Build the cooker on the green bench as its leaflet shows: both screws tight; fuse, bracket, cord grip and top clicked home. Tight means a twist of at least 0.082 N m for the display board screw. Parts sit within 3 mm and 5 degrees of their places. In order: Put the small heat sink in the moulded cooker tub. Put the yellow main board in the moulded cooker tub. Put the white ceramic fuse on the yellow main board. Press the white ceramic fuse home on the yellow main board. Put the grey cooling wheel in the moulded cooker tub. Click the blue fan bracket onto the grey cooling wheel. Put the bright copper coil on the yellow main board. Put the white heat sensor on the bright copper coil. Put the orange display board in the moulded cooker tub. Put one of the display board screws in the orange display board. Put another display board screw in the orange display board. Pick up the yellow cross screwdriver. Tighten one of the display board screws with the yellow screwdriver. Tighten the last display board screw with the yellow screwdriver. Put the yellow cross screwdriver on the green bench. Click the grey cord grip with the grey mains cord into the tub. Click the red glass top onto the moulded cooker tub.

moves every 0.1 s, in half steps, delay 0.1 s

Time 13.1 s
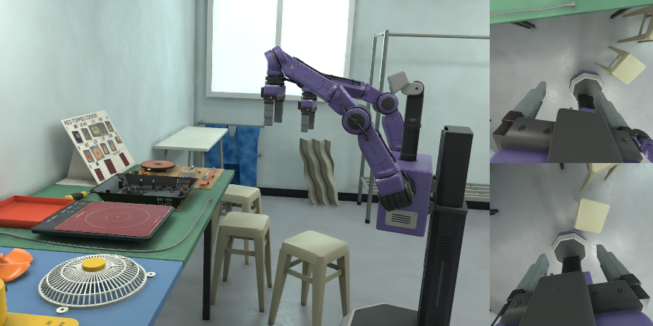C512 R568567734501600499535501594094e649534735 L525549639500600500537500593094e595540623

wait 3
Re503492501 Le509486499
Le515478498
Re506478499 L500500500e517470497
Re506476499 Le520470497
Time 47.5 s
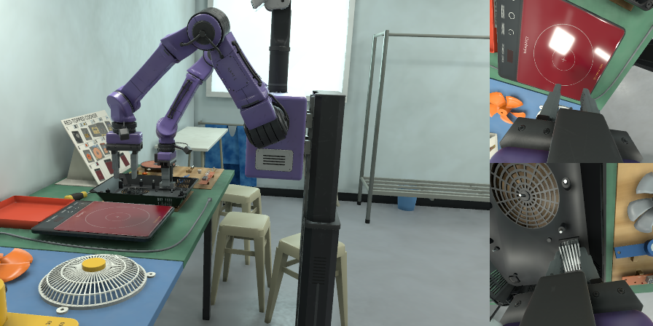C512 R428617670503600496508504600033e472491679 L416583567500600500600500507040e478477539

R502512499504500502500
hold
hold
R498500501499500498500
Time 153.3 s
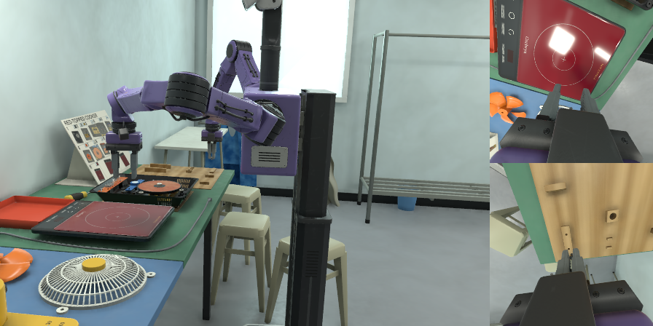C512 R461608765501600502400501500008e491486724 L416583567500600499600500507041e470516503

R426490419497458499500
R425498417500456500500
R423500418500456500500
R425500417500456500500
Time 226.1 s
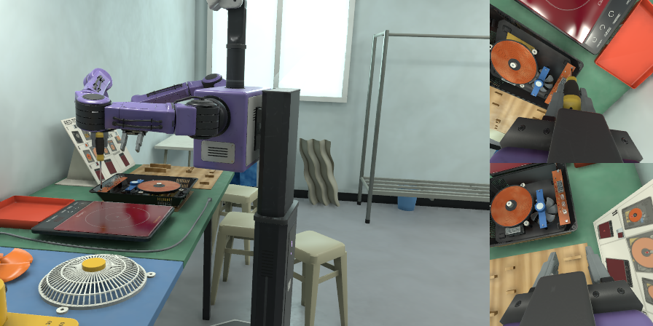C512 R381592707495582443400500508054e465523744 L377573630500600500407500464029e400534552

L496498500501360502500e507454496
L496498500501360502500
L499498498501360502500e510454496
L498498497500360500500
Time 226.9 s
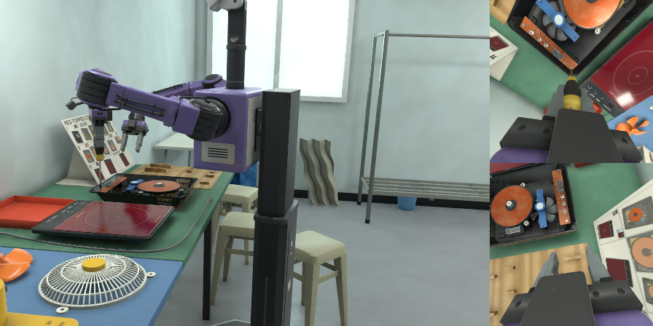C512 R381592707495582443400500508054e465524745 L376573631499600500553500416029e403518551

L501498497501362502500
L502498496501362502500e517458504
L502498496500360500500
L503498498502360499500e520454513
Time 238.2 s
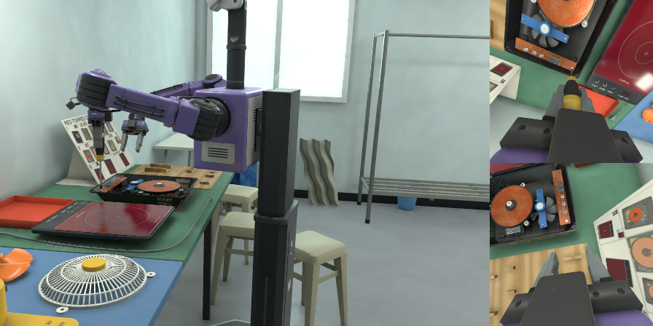C512 R381592707495582443400500508054e465524745 L376574631500600500523500403029e403518552

L498500497500360500500e516456507
L498498497500360500500
L501498497500360500500e517458508
L501498497500360500500
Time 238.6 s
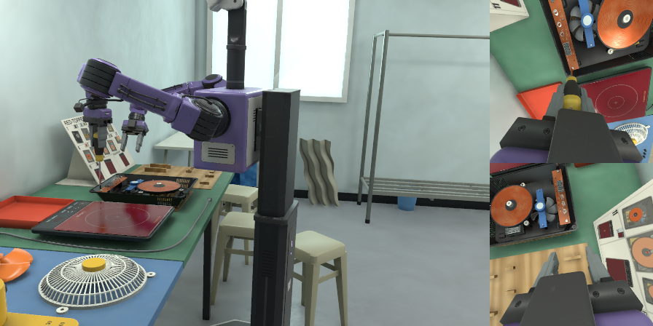C512 R381592707495582443400500508054e465524744 L375574631500600500590500456029e406510553

L503498498500360500500e520454513
L503498498500362500500
L503498498500362500500e526454519
L504498500501360502500
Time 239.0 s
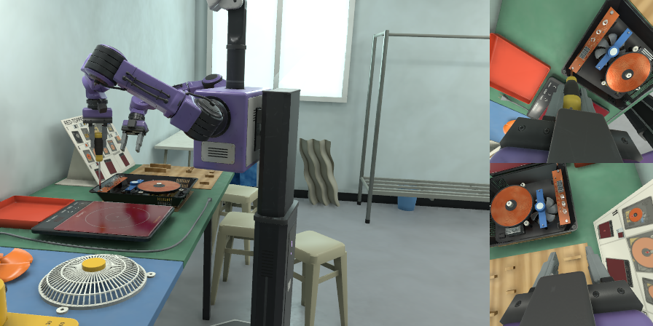C512 R381592707495582443400500508054e465523745 L375574631500600500591500541029e409501555

L504498500501360502500e530454526
L504498502500360500500
L503500501500360500500e532456537
L501500502500360500500
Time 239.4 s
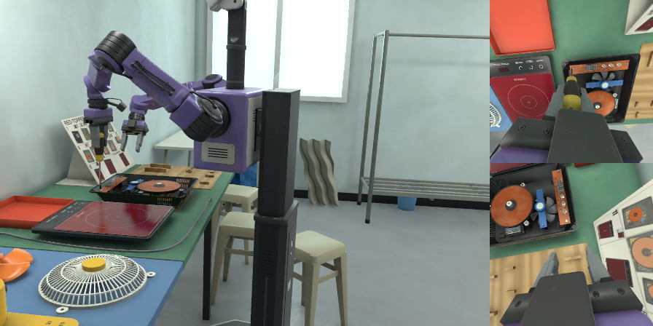C512 R381592707495582443400500508054e465524745 L375574630500600500526501596029e415492560

L501502502501368502500e534462540
L501506502501410502500
L500510500500456500500
L499510498500488500500
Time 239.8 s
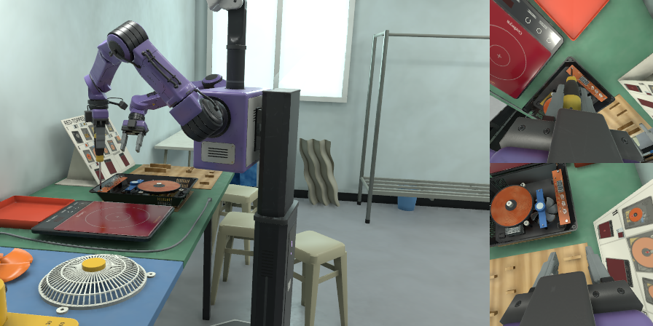C512 R381592707495582443400500508054e465524745 L376574630500600500450500586029e421486567

hold
hold
hold
L499508498498524501500
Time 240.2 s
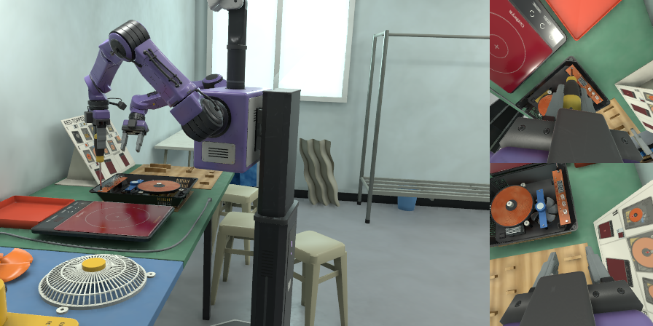C512 R381592707495582443400500508054e465524745 L376575630500600500445500583029e421485568

L501508497498548501500
L500508496498562501500
L498508497499566498500e478524476
L495508496499566498500e475528475
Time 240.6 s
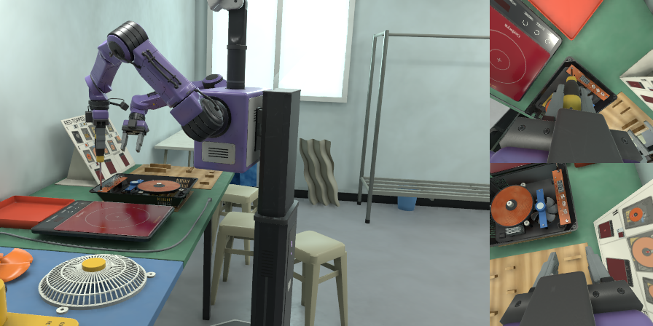C512 R381592707495582443400500508054e465524745 L376574630499600500464500593029e420487566

L496508498497568499500e476526477
L498506497498568501500
L498506497498566501500
L498506497500566500500
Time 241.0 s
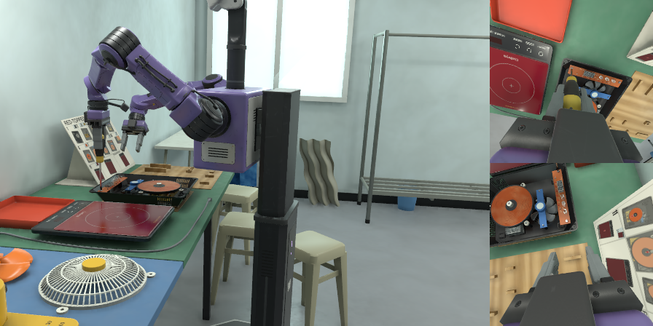C512 R381592707495582443400500508054e465523745 L375575630500600500504500600029e416491562

L496504498498566501500
L498504497498568501500e483526484
L499504498498568501500
L499506498498566501500
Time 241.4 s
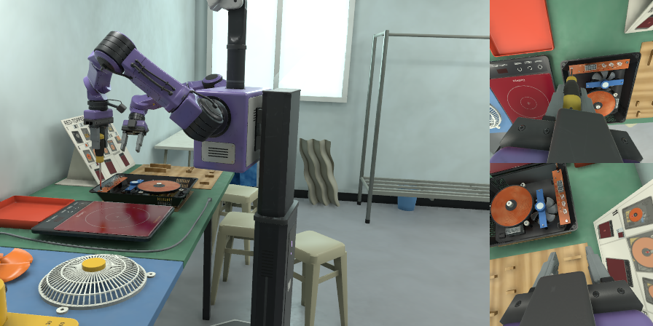C512 R381592707495582443400500508054e465524745 L375575630500600500538500592029e413494559

L496506498498566501500
L496506498500566500500e484528486
L496506498500566500500
L496504498498566501500
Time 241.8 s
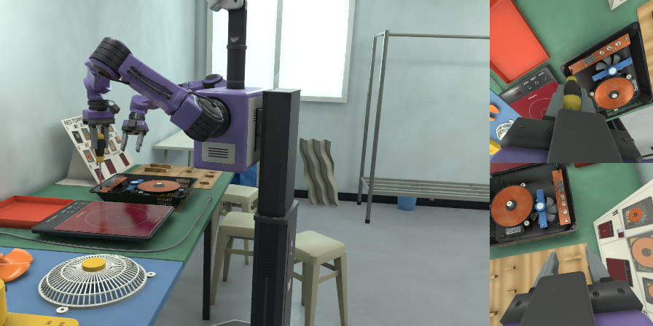C512 R381592707495582443400500508054e465524745 L375575631500600500575500566029e411498557

L494504499498568501500
L494504499498568501500e485528491
L494504499498568501500
L496504498501566502500
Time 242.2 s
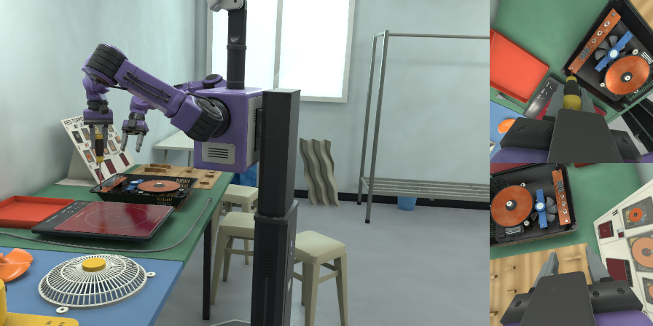C512 R381592707495582443400500508054e465524745 L375575631500600500595500530029e409503555

L496504498501566502500
L497504499499566503500e489526490
L497504502499566503500
L496504500498566501500
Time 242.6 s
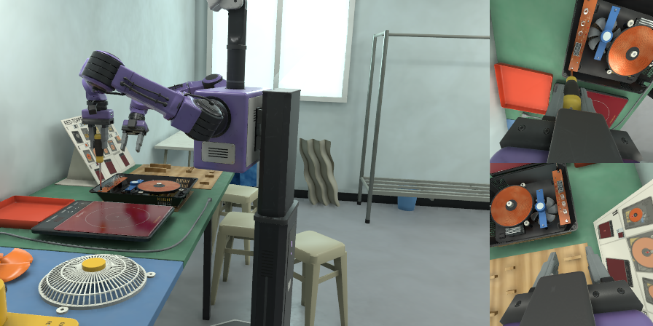C512 R381592707495582443400500508054e465524745 L376575631500600500600500490029e407507553

L496504500500566500500
L497506499501568502500
L500500500500498500500e500500500
hold
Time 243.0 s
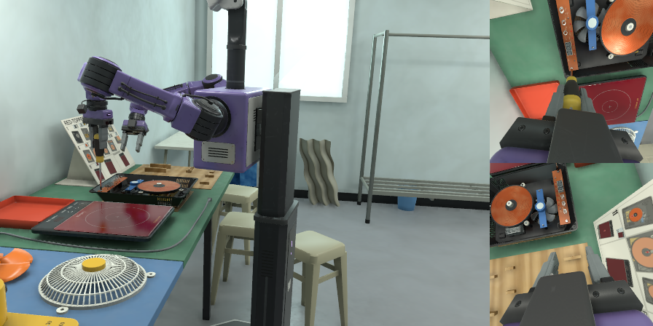C512 R381592707495582443400500508054e465524745 L376575632500600499588499452029e405510553

hold
hold
hold
L499500498500510500500
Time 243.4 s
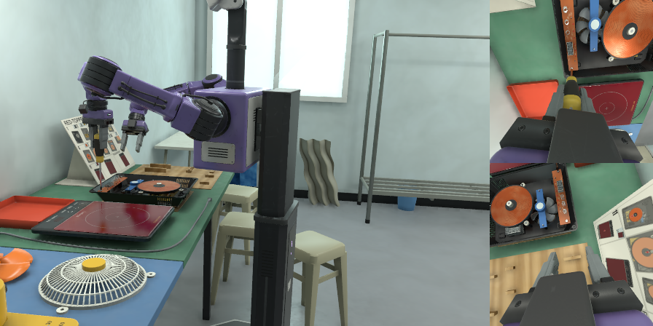C512 R381592707495582443400500508054e465524745 L376575632500600499593499463029e406509553

L499500498500520500500
L500500500500526500500
L500500500500526500500
L500500500500518500500
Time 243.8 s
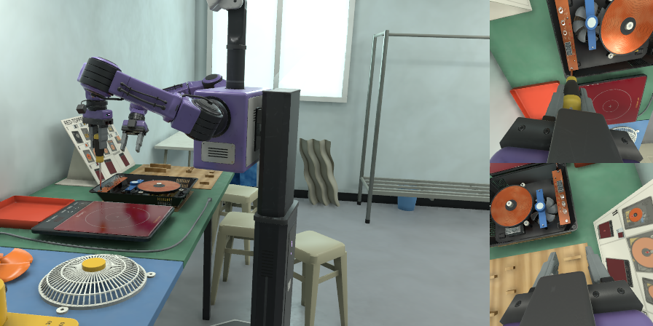C512 R381592707495582443400500508054e465524745 L376575632501600499590499456029e405510553

hold
hold
hold
R510486496494502501500 L500498500500494500500
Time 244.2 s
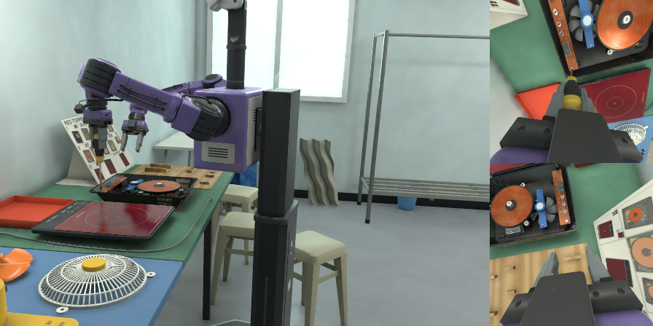C512 R381592707495582443400500508054e465524745 L376575632501600499585499447029e405511553

R522470494485506502500 L500498500500486500500
R540448492477508505500 L502498499498484501500
R554434492468512506500 L503494501499488503500
R563424492464512506500 L503478501
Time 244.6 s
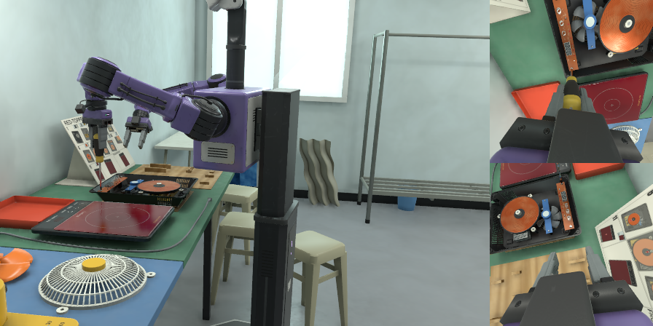C512 R385586706491576436401498512054e470523748 L376575632501600499589499454029e405510553

R565420491461512505500 L502462503501498502500
R561422488464512506500 L503460512507508503500
R555428487465512505500 L508470524512518504500e500504493
R546440490472508503500 L514486541520534509500e493522488
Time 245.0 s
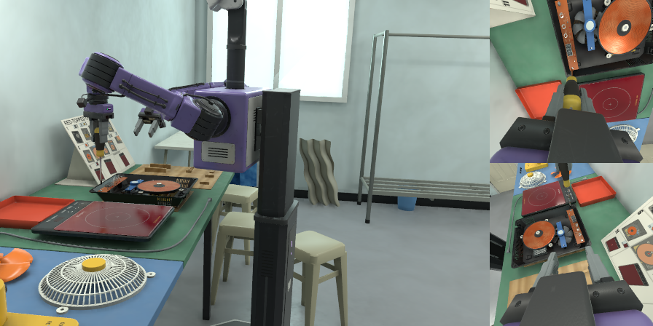C512 R396572704482560422402498521054e487525755 L376569633499600501588502453029e407507553

R535454492478506502500 L519500554526546512500
R523470495485504502500 L523508564533554515500
R514482496489502502500 L525510567536558516500
L528510568537558517500
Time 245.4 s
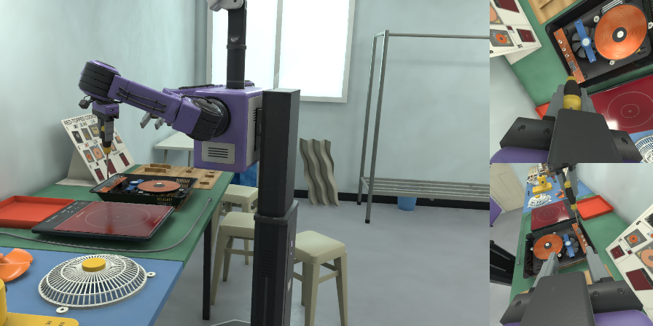C512 R402564703477549416403499525054e498528757 L380569643494598519571517431029e405512551

L529510569537560517500e485558488
L529510569537560517500
L530508571537560515500
L533508569537558515500
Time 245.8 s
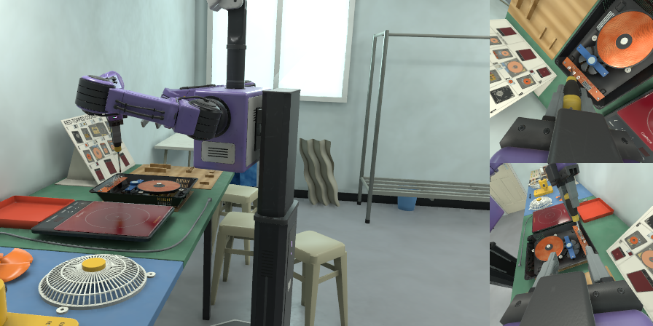C512 R403563702477547415403499525054e499529757 L385570655496591542539540417029e403521549

L535506565538558516500
L536506562537558517500e491570508
R500500496500500500503 L532506560534554517500
R495510480 L528504553529546513500
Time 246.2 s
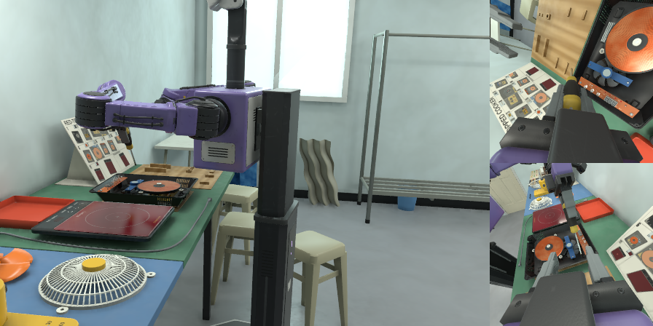C512 R403563703477547415403499525054e499529757 L391571665505581559508558419029e401532550

R490522461500500500494 L522502543525538510500
R484534439 L515502528519528507500
R481540427500500500494 L511502517512518504500
R478542419
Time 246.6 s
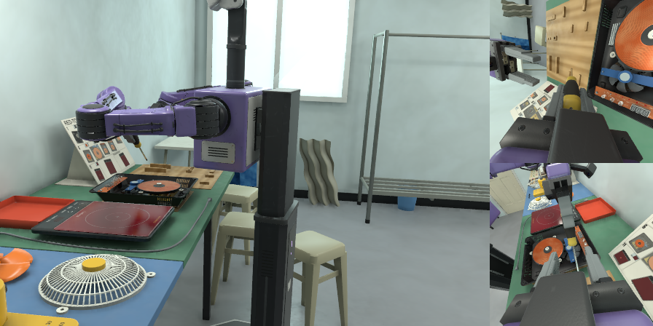C512 R401567695478547415403499525049e496528757 L396572674517571568482570431029e400541553

R478542419 L502498503
R482538429e457506491
R488532442
R492522460
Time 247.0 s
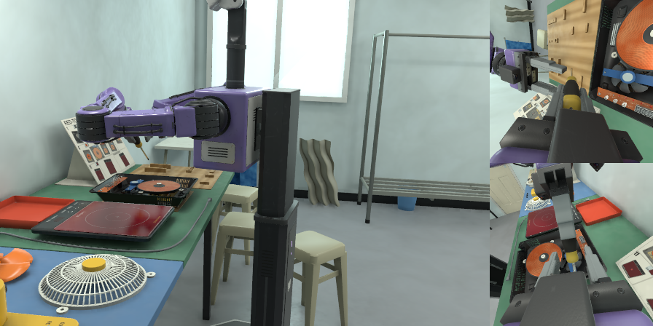C512 R397574682478547415403499525049e487528755 L396572674518570569481571433029e400542554

R494512475500502500460
R497506488500502500460
R499504494500500500460
R499502498500500500490
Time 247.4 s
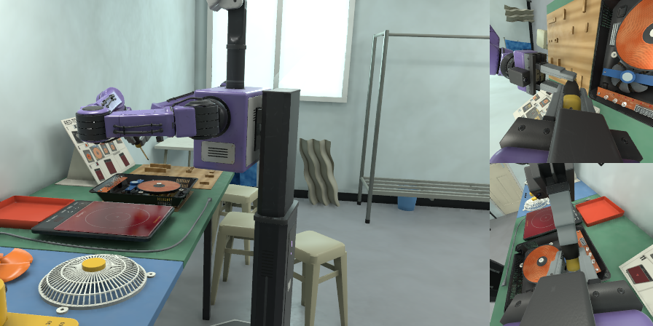C512 R396577677477547415403499525030e484528754 L396572674518570569481571433029e400542554

R499500498500500500490
R499500498500502500490
hold
hold
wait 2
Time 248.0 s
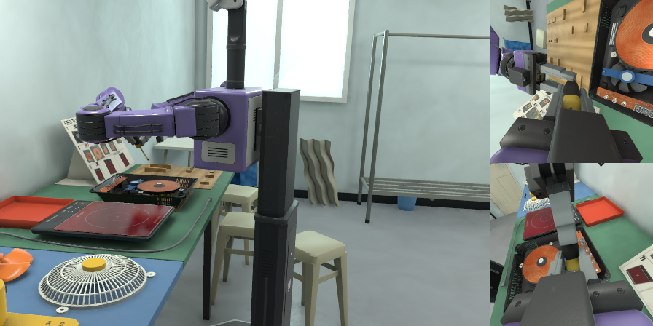C512 R396577677477547415403499525029e484528754 L396572674518570569480571432029e400542554

hold
L503498501502500499525
hold
hold
L500500500
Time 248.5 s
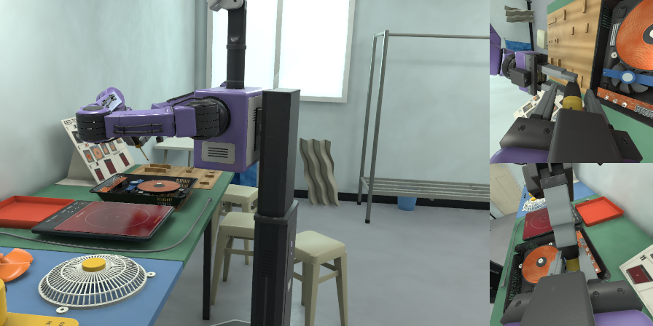C512 R396577677477547415403499526029e484528754 L396572674518570569481571433054e400542554

L497492492
L494476475
L489452452
L484432432e512478448
R498504489506500499500 L478428419497494499505
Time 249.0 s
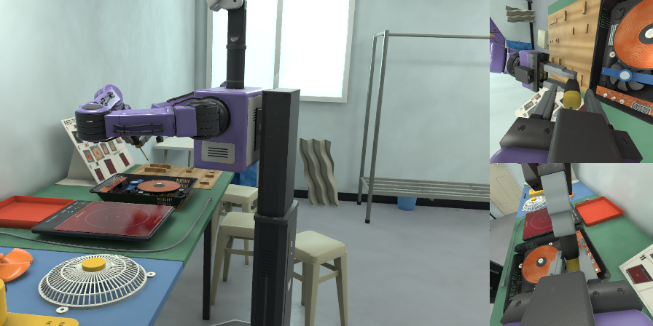C512 R396577677477547415403499526029e484528754 L395568671518570569481572433054e400540550

R490512473514500496500 L479438417495486496500
R477526448526500493500 L483464419491472489506
R464542426539502490500 L485494422485458483500
R457550411546502488500 L489518425481448481504
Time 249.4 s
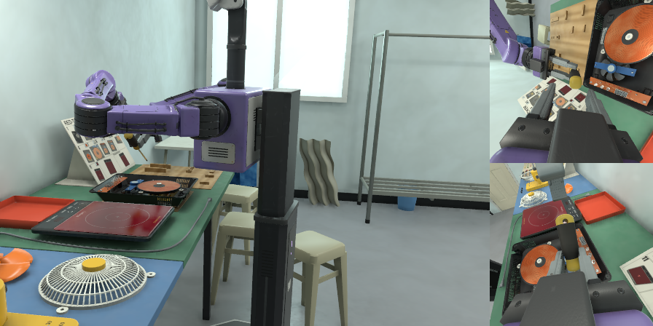C512 R394580673478554419403500525029e479525752 L392557657514571569488570430060e404535539

R455552408551502487500 L490528426480442479500e532480445
R451550410551504487500 L491532428479440478504e530482453
R447548415549504488500 L492530430477440479500e526482463
R441548419546504488500 L492530430477440479504e525480468
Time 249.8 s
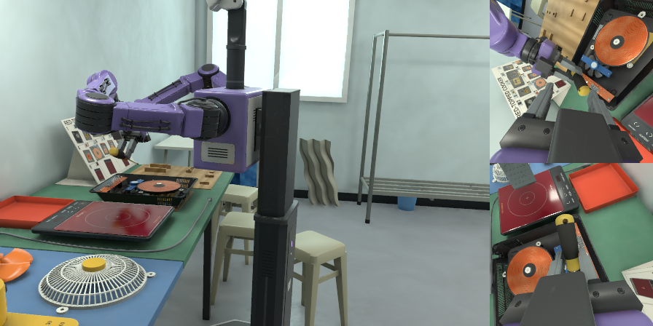C512 R386589656484577438403500526029e458511735 L389561643500578563522561424068e410531528

R429546424545502489500 L492530430477438479500e523486472
R421540436537502491500 L493532427477438479504e522486475
R409530455526502496500 L494532426477438479500
R404528477515502498500 L494530426477438479504
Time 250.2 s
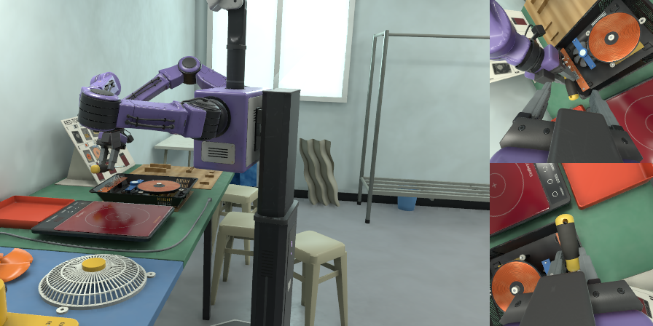C512 R374598643490592462404501527029e442507706 L387567631490586549558545432076e414528522

R403532494 L496530429479438478500
R416546505 L495530430479438478504
R437562508 L496532429477440479500
R461574505 L497532427477440479504
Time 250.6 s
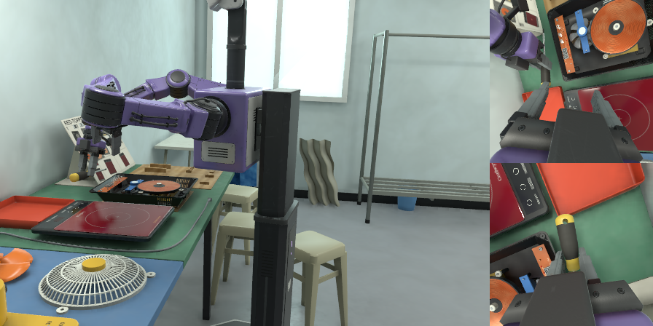C512 R357604640492594468404501527029e433522692 L386573618486593533585528456084e418526518

R482580502 L499532426477438479500e510500489
R494574501 L500530427479438478503
R498558501 L501530429479440478500
R499540503 L501526436480448479503
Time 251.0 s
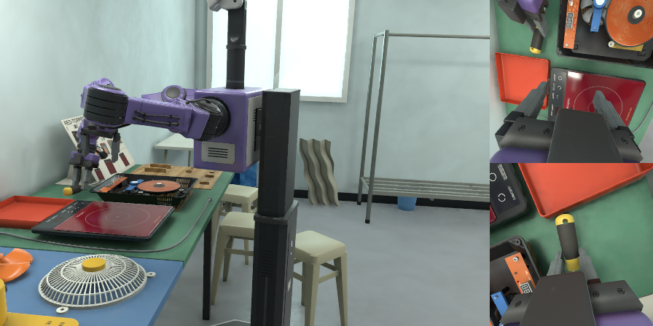C512 R352616641491594468404501528029e431536687 L385578606488598517598514485091e420525516

R501524502 L501520448482456483500
R503514501 L502514461485466488500
R500506500 L502510473490478492500
L502506485495486496500
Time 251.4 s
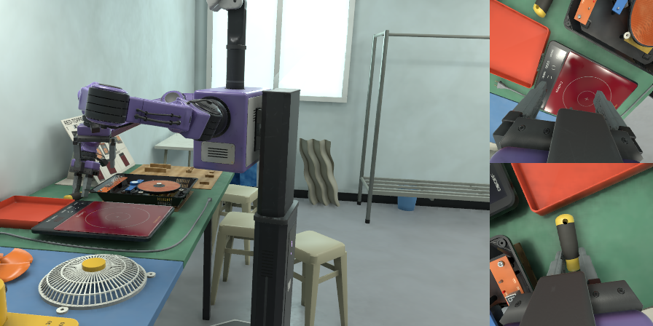C512 R352623641491594468404500528029e432540686 L384583594498600502598502518094e421524515

L500504493
hold
hold
hold
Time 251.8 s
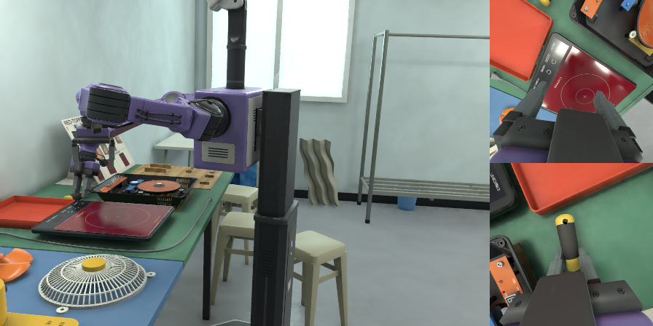C512 R352623641491594468404500528029e432541685 L384584592499600500597501525094e422524515

R500502500500500500515
R500502500500500500512
hold
hold
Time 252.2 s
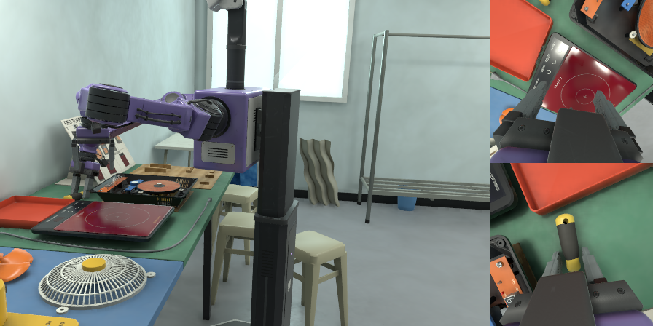C512 R352624641491594468404500528041e431541685 L384584592499600500597500524094e422524515

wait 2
R500476500
R503448501
R507418503
R517404504502498499500
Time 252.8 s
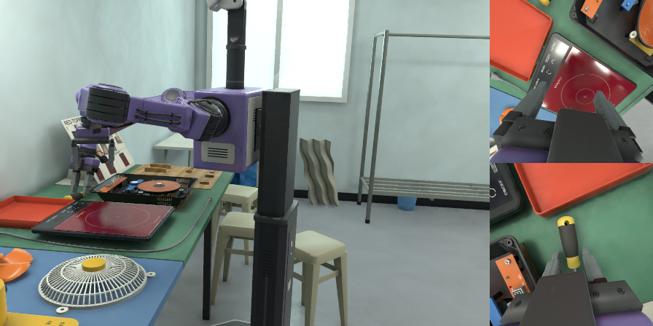C512 R352618641491594468404500528041e431537686 L384584592499600500597500524094e422524515

R534410510504498500500
R556428515508496497500
R583454524510496496500
R606474531512494497497
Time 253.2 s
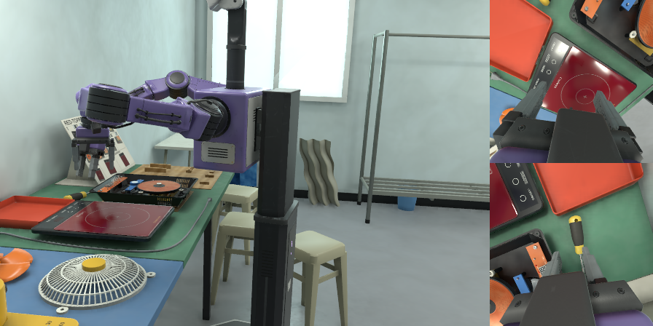C512 R359603643491595471404499527041e434521692 L384584592499600500597500524094e422524515

R619490532514492496507e544410541
R625498531516492495497e544420529
R625502527515492493500
R625502527516492495497
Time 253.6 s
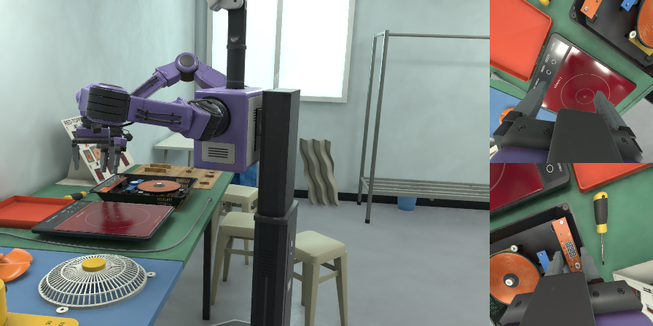C512 R380601648493597478403498523035e442504699 L384584592499600500597500524094e422524515

R625502527516492495500
R623500528517492494497
R624502529517492494500
R624502529516492495497
